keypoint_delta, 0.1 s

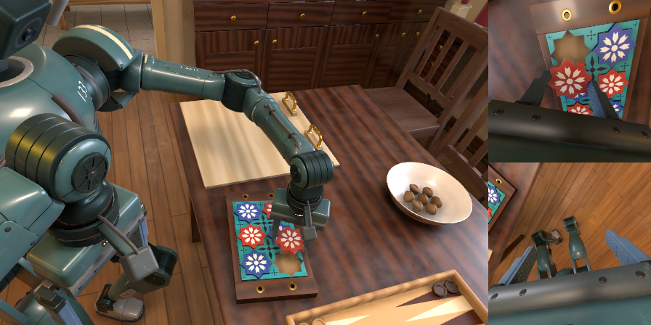R -136 412 211, 0 100 0, -42 0 -91, 110. L 154 625 438, 0 100 0, -97 0 25, 62. Base. Camera 701, 5 68 73, 100 -8 0

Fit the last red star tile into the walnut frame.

R500500500 L497508474509500499493500500 B500500500
